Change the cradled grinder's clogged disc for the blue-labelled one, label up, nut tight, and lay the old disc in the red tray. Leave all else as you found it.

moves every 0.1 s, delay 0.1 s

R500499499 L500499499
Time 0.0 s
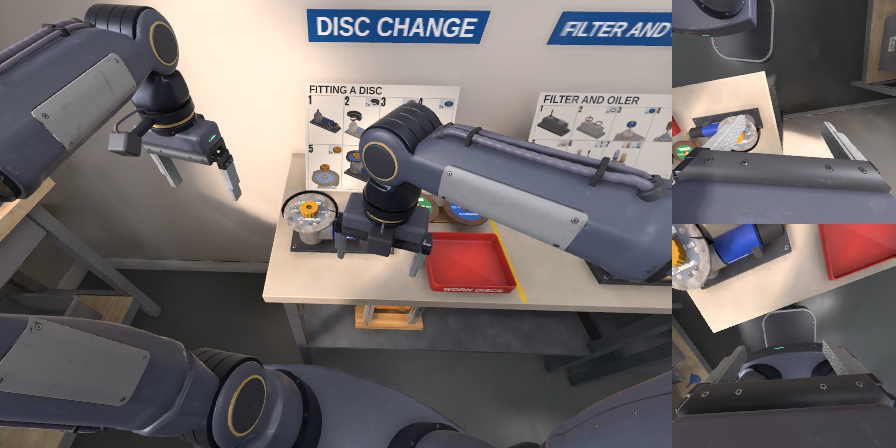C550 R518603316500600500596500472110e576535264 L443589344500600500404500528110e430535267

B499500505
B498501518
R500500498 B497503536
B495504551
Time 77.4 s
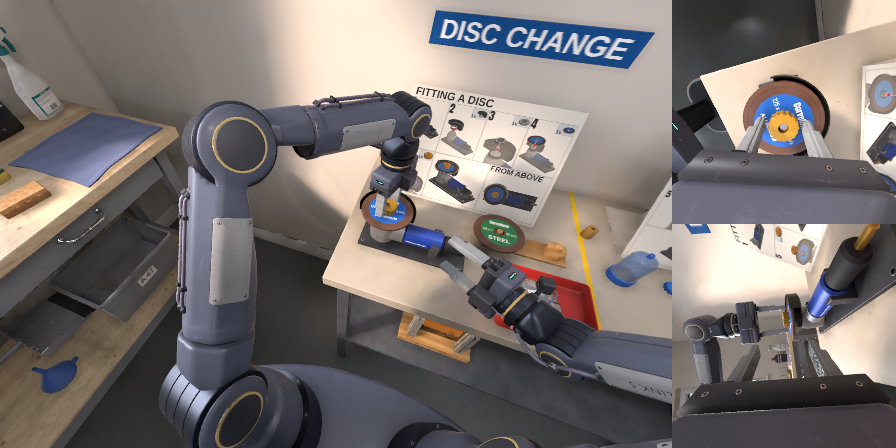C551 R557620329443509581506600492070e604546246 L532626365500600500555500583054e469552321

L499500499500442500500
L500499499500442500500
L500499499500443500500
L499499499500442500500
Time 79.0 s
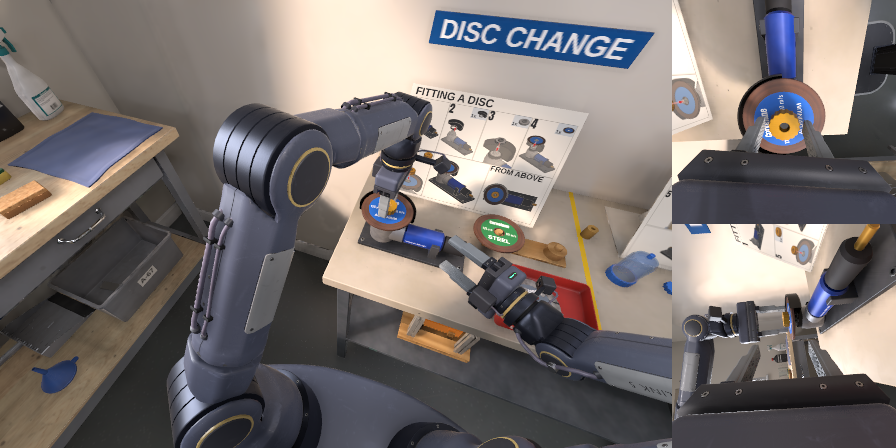C551 R557620329443509581505600492070e604546246 L532626365500600500462500408054e486545305

L499499499501443500500
L499499500501443500500
L499500499500450500500
L499499499500459500478e507502496
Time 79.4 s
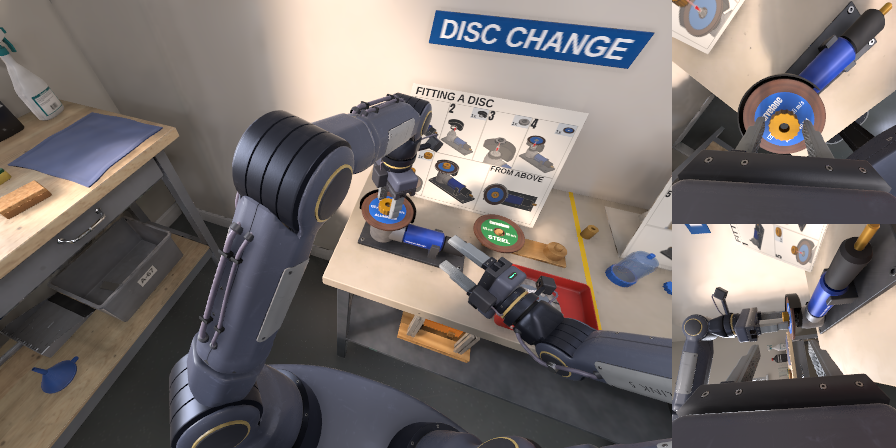C551 R557620329443509581505600492070e604546246 L532626365500600500541500409054e492546301

L499499499500474500500
L499499500500488500500
hold
L499500499500499500500
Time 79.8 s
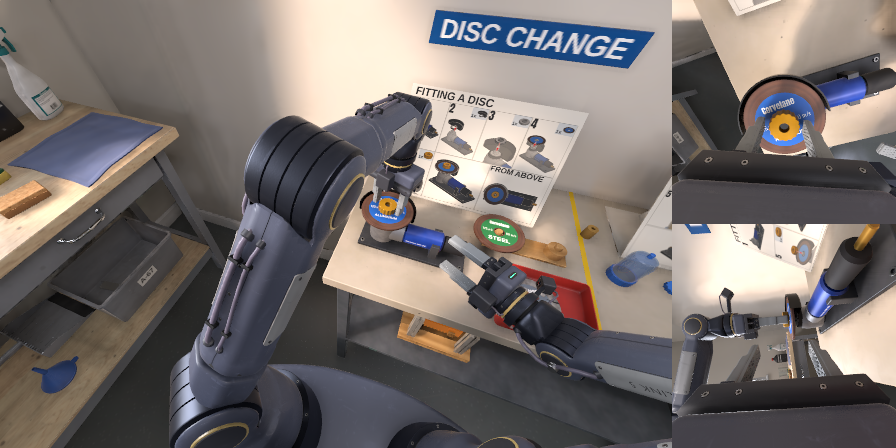C551 R557620329443509581505600492070e604546246 L532626365500600500574500433054e494546300

hold
hold
hold
hold
L498500500501516500500
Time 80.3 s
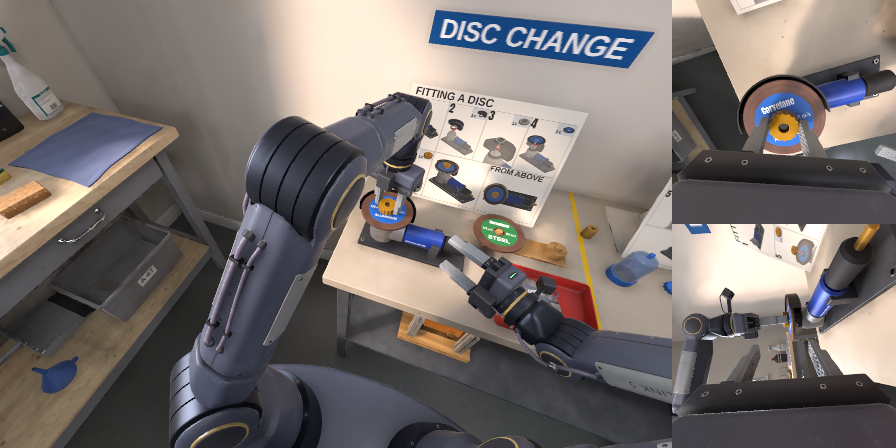C551 R557620329443509581505600492070e604546246 L532626365500600500575500434043e494546300

L498500500500534500500
L498500500500547500500
L498500500500553500500
L498500500500557500500
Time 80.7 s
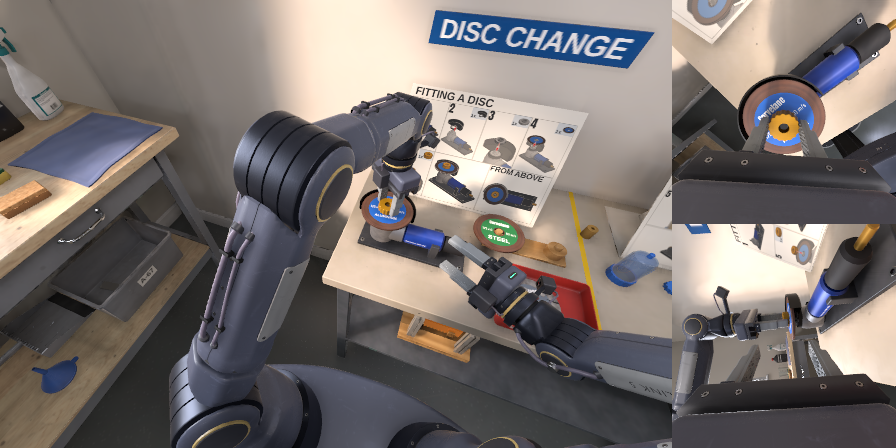C551 R557620329443509581505600492070e604546246 L532626365500600500534500406043e491546302

L498500500500558500500
L498500500500558500500
L498500500500558500500
L498500500500557500500
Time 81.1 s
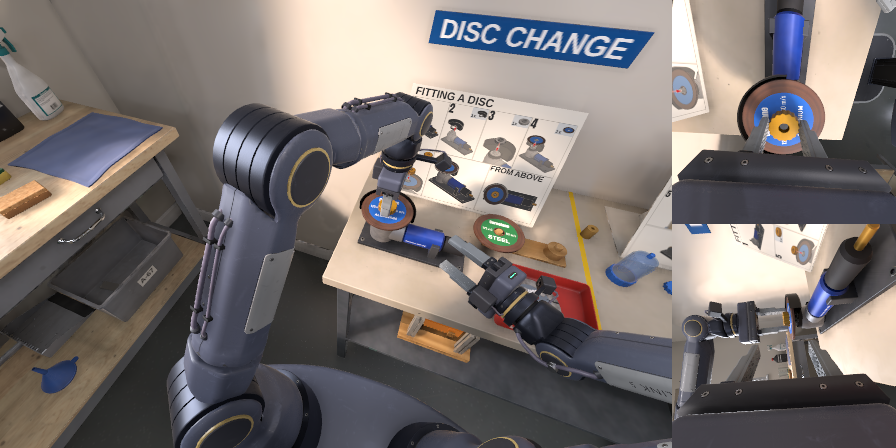C551 R557620329443509581505600492070e604546246 L532626365500600500453500412043e485545306

L498500500500558500500
L498500501500559500500
L498500501500558500500
L498500501500557500500
